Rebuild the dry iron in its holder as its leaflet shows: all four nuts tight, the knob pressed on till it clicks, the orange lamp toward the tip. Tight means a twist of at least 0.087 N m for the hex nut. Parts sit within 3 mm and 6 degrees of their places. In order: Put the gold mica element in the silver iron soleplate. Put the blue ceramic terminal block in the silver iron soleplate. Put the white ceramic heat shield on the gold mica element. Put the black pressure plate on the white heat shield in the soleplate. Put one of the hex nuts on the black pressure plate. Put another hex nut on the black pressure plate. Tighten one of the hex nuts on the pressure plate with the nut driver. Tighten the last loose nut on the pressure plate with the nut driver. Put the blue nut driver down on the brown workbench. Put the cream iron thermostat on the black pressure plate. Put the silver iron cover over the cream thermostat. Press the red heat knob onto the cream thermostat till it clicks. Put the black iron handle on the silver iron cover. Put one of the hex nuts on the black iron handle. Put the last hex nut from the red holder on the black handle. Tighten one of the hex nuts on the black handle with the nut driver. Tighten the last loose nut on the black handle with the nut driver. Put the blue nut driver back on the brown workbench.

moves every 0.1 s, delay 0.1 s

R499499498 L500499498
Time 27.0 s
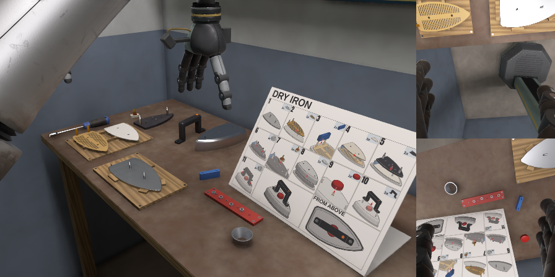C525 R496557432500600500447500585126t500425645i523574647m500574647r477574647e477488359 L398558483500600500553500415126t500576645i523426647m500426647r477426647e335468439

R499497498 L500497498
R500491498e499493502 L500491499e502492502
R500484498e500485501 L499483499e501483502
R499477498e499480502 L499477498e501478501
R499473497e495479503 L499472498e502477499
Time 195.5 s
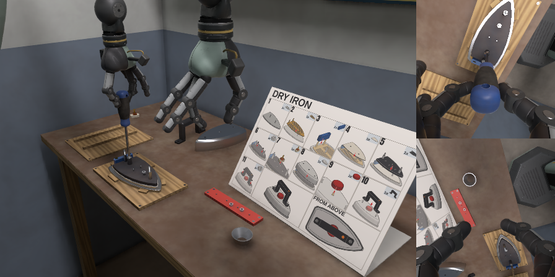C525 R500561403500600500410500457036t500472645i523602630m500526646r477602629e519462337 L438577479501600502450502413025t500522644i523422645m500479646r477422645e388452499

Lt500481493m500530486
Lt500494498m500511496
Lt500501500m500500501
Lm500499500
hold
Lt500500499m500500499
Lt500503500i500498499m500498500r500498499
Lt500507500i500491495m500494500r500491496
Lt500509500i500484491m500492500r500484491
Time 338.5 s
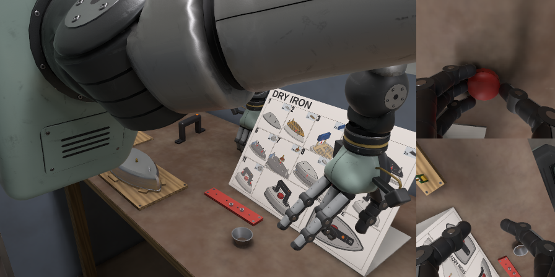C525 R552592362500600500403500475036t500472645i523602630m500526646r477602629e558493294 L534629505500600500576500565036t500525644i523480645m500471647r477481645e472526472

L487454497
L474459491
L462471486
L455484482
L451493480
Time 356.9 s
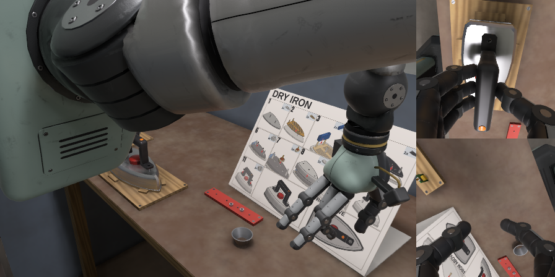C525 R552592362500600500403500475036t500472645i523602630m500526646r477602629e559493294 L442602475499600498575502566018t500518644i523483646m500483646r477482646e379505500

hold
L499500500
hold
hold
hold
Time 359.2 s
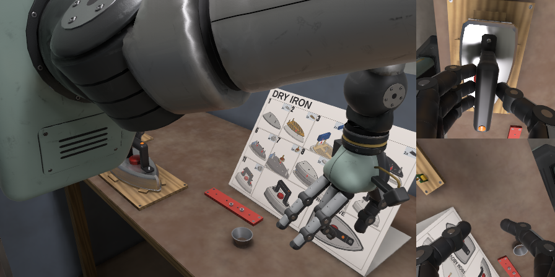C525 R552592362500600500403500475036t500472645i523602630m500526646r477602629e559493294 L442605475499600498575502566023t500521645i523480647m500480647r477480647e380506500

Lm500499500r500499500
Lt500503500i500497500m500497500r500497500
Lt500507500i500494500m500492500r500493500
Lt500511500i500490500m500490500r500490500
Lt500509500
hold
Lt500502500
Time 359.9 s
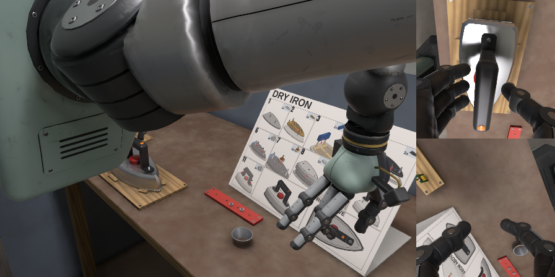C525 R552592362500600500403500475036t500472645i523602630m500526646r477602629e559493294 L442605475499600498575502566042t500530645i523471647m500471647r477471647e380506500

L499498499
L499492499
L499485500
L499478500501500500500
L498474499501500499500
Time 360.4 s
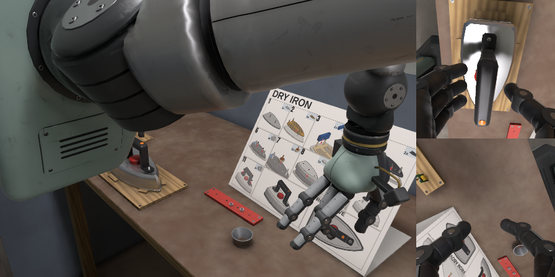C525 R552592362500600500403500475036t500472645i523602630m500526646r477602629e559493294 L442601475499600498575502566046t500532645i523469647m500469647r477469647e379505500

L498478499501500499500
L499485499
L500493500
L500498500
hold
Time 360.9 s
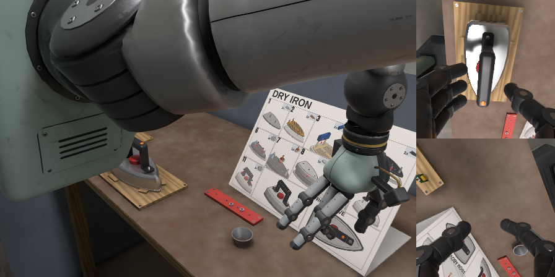C525 R552592362500600500403500475036t500472645i523602630m500526646r477602629e559493294 L442592475500600500575500566046t500532645i523469647m500469647r477469647e376503498

hold
B499500500
B492504500
B479511500
B466518500
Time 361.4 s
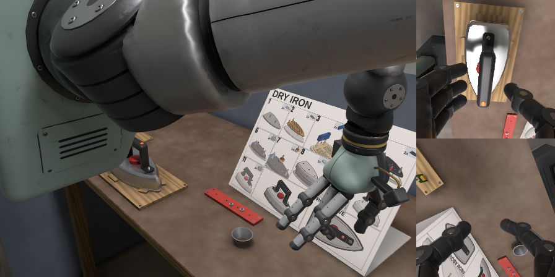C525 R551593362500600500403500475036t500472645i523602630m500526646r477602629e557493294 L441592475499600500575501566046t500532645i523469647m500469647r477469647e375503498

B457522500
B456523500
B462521500
B474514500
L506501502 B488506500
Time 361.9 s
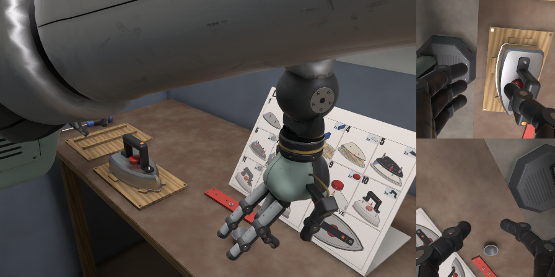C525 R526591356501600500403501475036t500472645i523602630m500526646r477602629e534493289 L416592469501600500575500566046t500532645i523469647m500469647r477469647e352503493

hold
hold
hold
hold
hold
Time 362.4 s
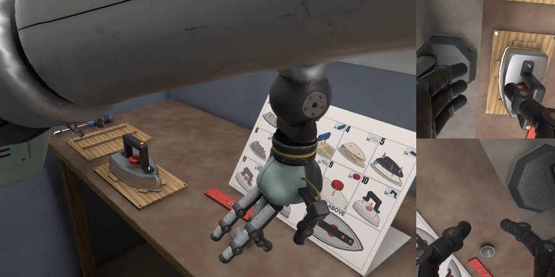C525 R525593356500600500403500475036t500472645i523602630m500526646r477602629e531493289 L416592469499600500575501566046t500532645i523469647m500469647r477469647e349503492

hold
hold
hold
hold
hold
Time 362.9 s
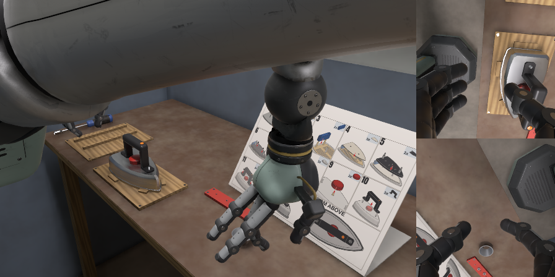C525 R524592356500600500403500475036t500472645i523602630m500526646r477602629e531493288 L414592469500600500575500566046t500532645i523469647m500469647r477469647e349503492

Lt500506502i500490502m500495501r500491502
Lt500518504i500474502m500482503r500475502
Lt500533503i500453497m500467502r500453497
Lt500536499i500443485m500464499r500446486
Lt500527497i500461486m500474497r500454481
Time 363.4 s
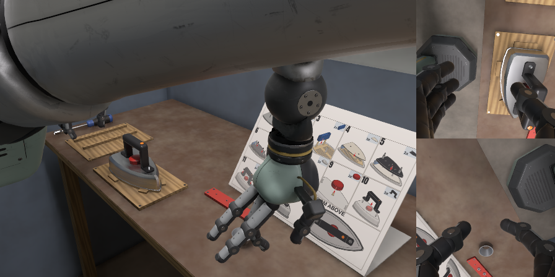C525 R524592356500600500403500475036t500472645i523602630m500526646r477602629e531493288 L414592469500600500575500566077t500547649i523445650m500452650r477445650e349503492

Li500480489
Lt500508497i500489492m500495498r500486490
Lt500505498i500490492
L500499499t500502498i500493494m500500499
L508500496t500497499m500504499
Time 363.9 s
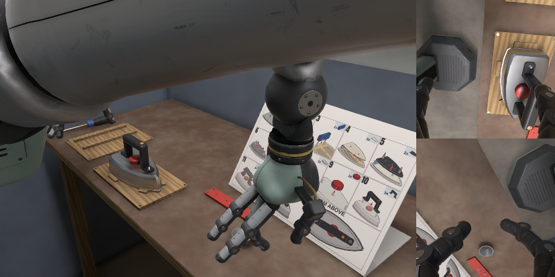C525 R524592356500600500403500475036t500472645i523602630m500526646r477602629e531493288 L414592469500600500575500566126t500573646i523401632m500427647r477398630e349503492

L519500492t500493500m500508500
L532500489500499500500t500491500m500510500
L543500487500498500500t500490500m500510500
L548501485t500491500m500510500
L550501484500499499500t500493500m500511500e562487500
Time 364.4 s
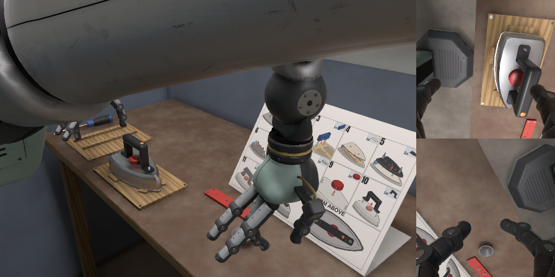C525 R524592356500600500403500475036t500472645i523602630m500526646r477602629e531493288 L427592465499600500574501567110t500565645i523397629m500438647r477397629e367498496

L548500483500498499500t500494500m500511500
L548500483t500494500m500511500
L547501482500499499500t500493499m500511496
L548500482500498499500t500492499m500512491
L549500482t500492500m500511488e550497483
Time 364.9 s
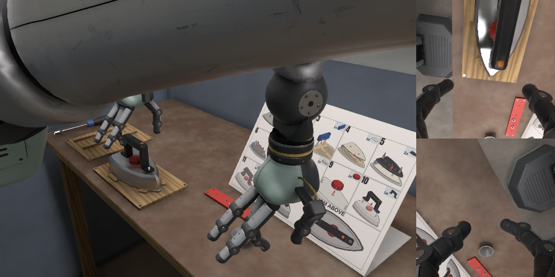C525 R524592356500600500403500475036t500472645i523602630m500526646r477602629e531493288 L455593455500600500573500569083t500555646i523397629m500454646r477397629e399493493

L550500483500499499500t500492498m500510487
L549499483500498500500t500491495m500510492
L548498483500498499500t500491492m500510496
L549499484t500491489m500510499
L548501485500499499500t500490488m500506500
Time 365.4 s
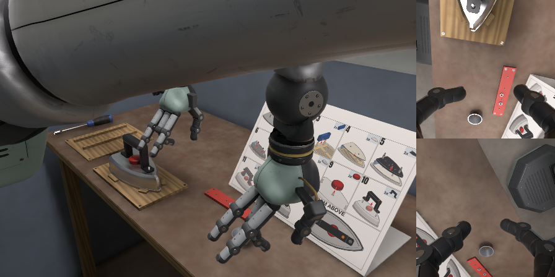C525 R524592356500600500403500475036t500472645i523602630m500526646r477602629e531493288 L482593445499600500570501571053t500543641i523397629m500472631r477397629e425493481

L549503484500498499500t500490491m500505500
L547505484500498499500t500491495m500504500
L536519487t500493498
L522534492501499499500t500494500e524522477
L510543497t500494501
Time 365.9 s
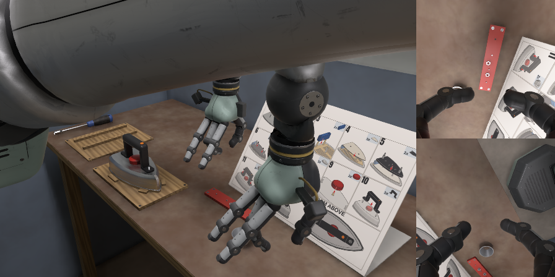C525 R525592356500600500403500475036t500472645i523602630m500526646r477602629e531493288 L508598436499600499568501573031t500528628i523397629m500480631r477397629e445499464

L502543499500500499500t500495501
L497536500t500496500
L497524500t500499499m500503499
L498512500t500496497i500504504m500508496r500502502
Lt500498500i500500501m500499500r500500499
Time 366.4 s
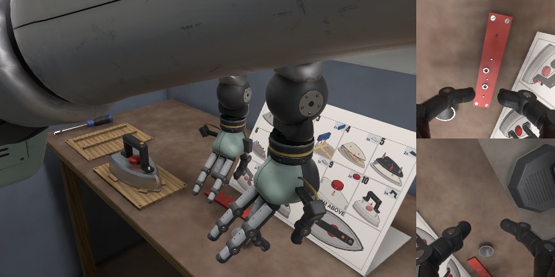C525 R524592356500600500403500475036t500472645i523602630m500526646r477602629e531493288 L511618435500600500568501573024t500522629i523397629m500481631r477397629e449511460

Lm500497501
Lt500500501
Li500499499m500498501r500498498
Lr500498498
L498499500i500498498
L497499501
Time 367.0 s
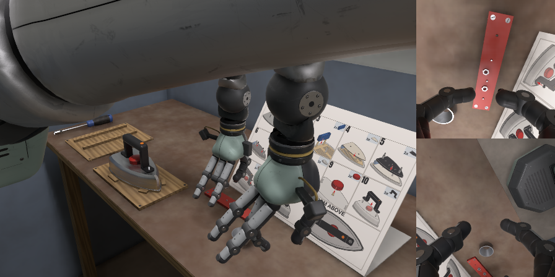C525 R524592356500600500403500475036t500472645i523602630m500526646r477602629e531493288 L511619435500600500568500573022t500521629i523399631m500481631r477402633e449512460

Lr500498498
hold
hold
L499509499500496500500r500497498
L500519499500492500500
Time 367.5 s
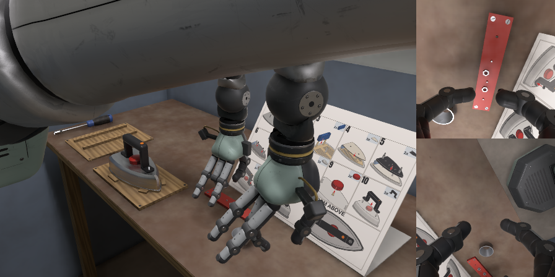C525 R524592356500600500403500475036t500472645i523602630m500526646r477602629e531493288 L511619435500600500567500574022t500521629i523399631m500481631r477404635e449512460

L500524499500492500500r500496497
L500524499500493500500r500495496
L499521499
L499516500
L499512500
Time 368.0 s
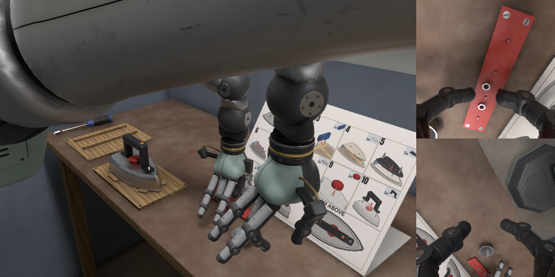C525 R524592356500600500403500475036t500472645i523602630m500526646r477602629e531493288 L511632435499600500558501581022t500521629i523399631m500481631r477398630e451521457

L499507500
L498503499
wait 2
Lt500499500i500498498m500502500
Lt500495500m500505500
Lm500505500
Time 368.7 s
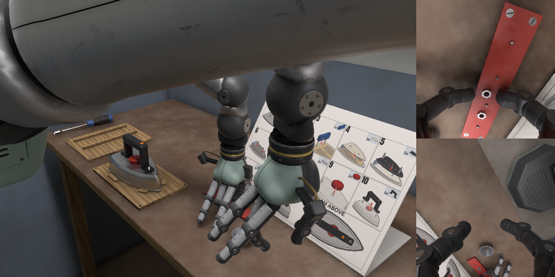C525 R524592356500600500403500475036t500472645i523602630m500526646r477602629e531493288 L511635435500600500559500581022t500521629i523399631m500481631r477397629e451524456

Lm500501500
Lt500497500m500500499
Lt500497500
Lt500497500
Lt500497500
Lt500497500
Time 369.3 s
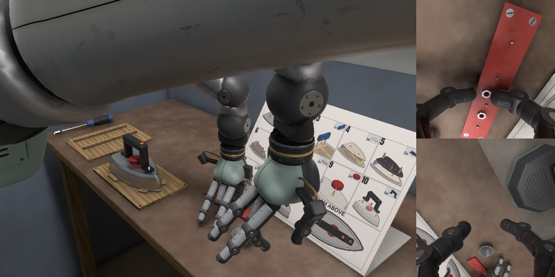C525 R524592356500600500403500475036t500472645i523602630m500526646r477602629e531493288 L511635435500600500559500581014t500514629i523400631m500482631r477397629e451524456

Lt500497500
Lt500497500
Lt500497500
hold
Lt500497500
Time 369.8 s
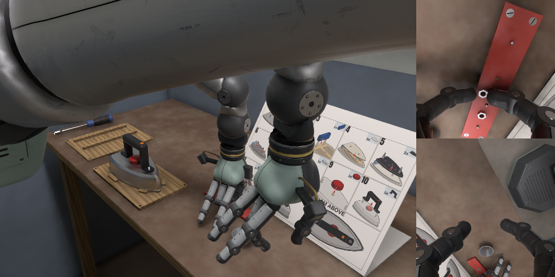C525 R524592356500600500403500475036t500472645i523602630m500526646r477602629e531493288 L511635435500600500559500581010t500510629i523400631m500482631r477397629e451524456

hold
Lt500497500
hold
Lt500501500i500499499m500503499r500501501
Lt500500499i500502502m500506498r500505504
Li500505504r500506505
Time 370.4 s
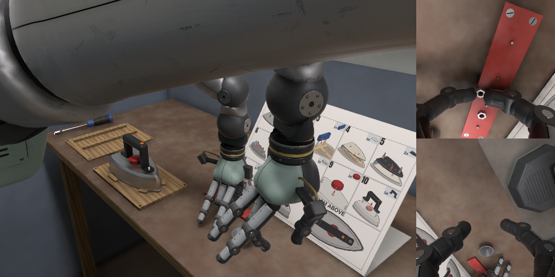C525 R524592356500600500403500475036t500472645i523602630m500526646r477602629e531493288 L511635435500600500559500581007t500507628i523400631m500482631r477397629e451524456

Li500505504m500505498r500506505
Li500505503r500506505
L500498501i500505503m500505498r500506505
L499494502i500506504r500506504
L499491502i500507504r500503502
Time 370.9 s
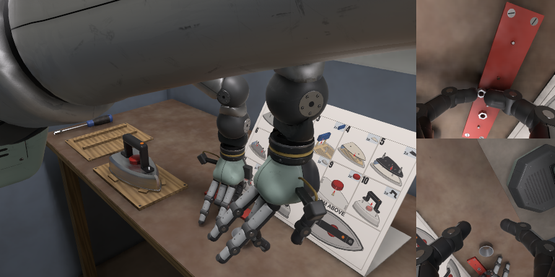C525 R524592356500600500403500475036t500472645i523602630m500526646r477602629e531493288 L511635434500600500559501581006t500507628i523407637m500483631r477406636e451524456

L498490500t500499500i500507504
L498492500i500504502m500501500r500502501
L498495500i500499500r500501500
Li500497498
Li500497498
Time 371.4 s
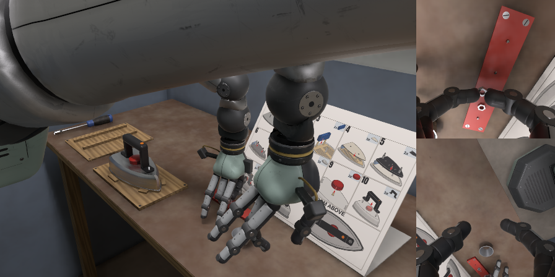C525 R524592356500600500403500475036t500472645i523602630m500526646r477602629e531493288 L511631435500600500559500581005t500508628i523414641m500486630r477411639e451522458

Li500497498
L499495500
L498485500r500499500
L497473500e499480504
L497460500
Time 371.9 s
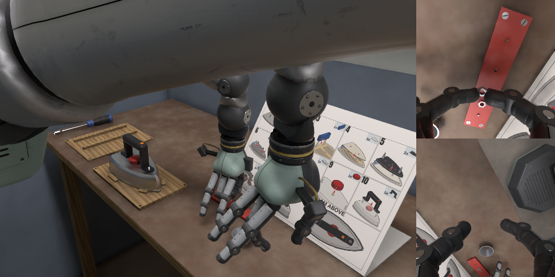C525 R524592356500600500403500475036t500472645i523602630m500526646r477602629e531493288 L511628435500600500559500581005t500508628i523410639m500486630r477410638e450520458

L498450500
L499447500r500499499
L494450503500500500500t500498499m500502499
L481460510500501500500r500500499
L468471518500502500500i500502501m500503499r500502501
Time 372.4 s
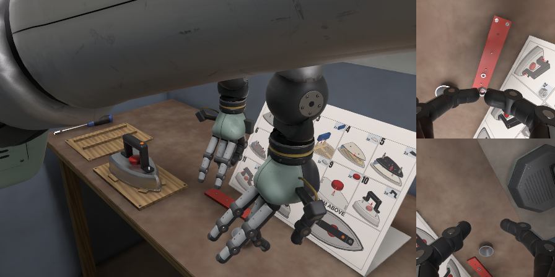C525 R524592356500600500403500475036t500472645i523602630m500526646r477602629e531493288 L510603435500600500559500581004t500508628i523410638m500486630r477409638e447503463

L458485523500503500500i500503502r500504503
L454496526500504501500t500497498i500505503m500504498r500505503
L453500528500504501500t500498499m500502499e463495529
L455500527500504500500i500501501r500502501e460494527
L454499527500504500500i500498499r500498499e458496525
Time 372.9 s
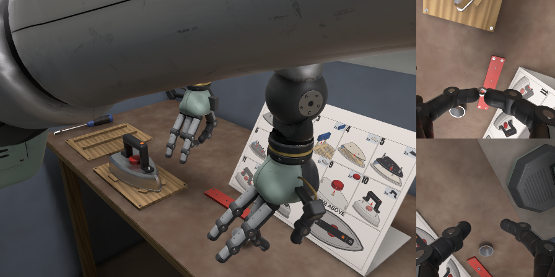C525 R524592356500600500403500475036t500472645i523602630m500526646r477602629e531493288 L489596448500600500563500577004t500508628i523414641m500486630r477414641e428496479

L453499527499504501500i500497498r500496498e457499522
L452499528500504501500i500497498e454498520
L451500529500504500500e451499517
L452499529500504500500
L453498528500503501500
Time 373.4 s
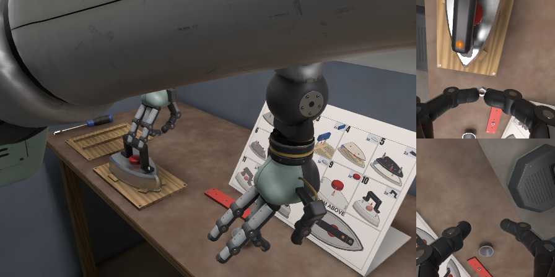C525 R524592356500600500403500475036t500472645i523602630m500526646r477602629e531493288 L464596464501600500569500572004t500507628i523411639m500485631r477411639e402495492

L453498528500503501500i500499499r500499499
L453500527500504500500
L456506525500504500500
L463515522500503501500e465510500
L477530514500502501500e485513501
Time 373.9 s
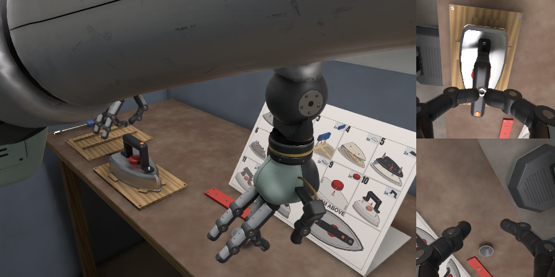C525 R524592356500600500403500475036t500472645i523602630m500526646r477602629e531493288 L439596479501600500574500567004t500507628i523410638m500485631r477410638e373498496

L490537506e499516503
L497531501
L500519500
L499508499
hold
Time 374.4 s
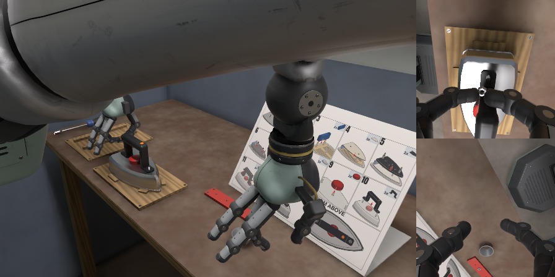C525 R524592356500600500403500475036t500472645i523602630m500526646r477602629e531493288 L433612484500600499575501566004t500507628i523410638m500485631r477410638e370505497

hold
hold
hold
hold
L501500499
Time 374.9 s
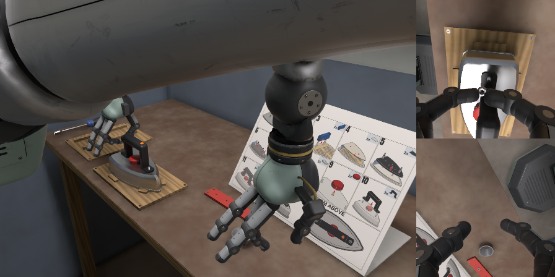C525 R524592356500600500403500475036t500472645i523602630m500526646r477602629e531493288 L433612484500600500575500566004t500507628i523410638m500485631r477410638e370505497

hold
hold
hold
L501504502499500499500
L503508504498500499500
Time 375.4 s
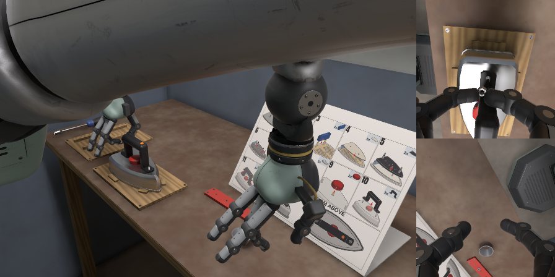C525 R524592356500600500403500475036t500472645i523602630m500526646r477602629e531493288 L434613484500600499575500566004t500507628i523410638m500485631r477410638e370505497

L502508504498500499500
L501506501
hold
L499500499500500500500
hold
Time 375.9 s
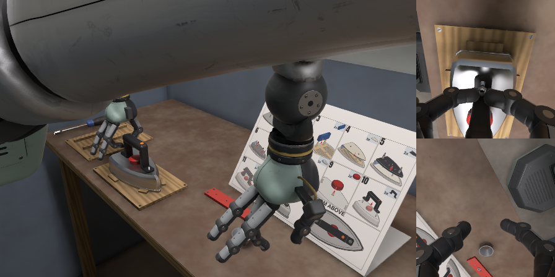C525 R524592356500600500403500475036t500472645i523602630m500526646r477602629e531493288 L435616485501600497575501566004t500507628i523410638m500485631r477410638e371507498

hold
L499502500e502505500
L500505499e500508501
L500505499e500509501
L500503500e502508500
L499503500
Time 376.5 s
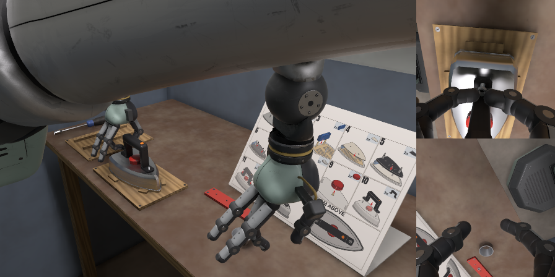C525 R524592356500600500403500475036t500472645i523602630m500526646r477602629e531493288 L435618485501600497575501566004t500507628i523410638m500485631r477410638e370510498

L499503500
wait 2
Lt500499499
hold
Lm500502499
Lt500499500m500501500
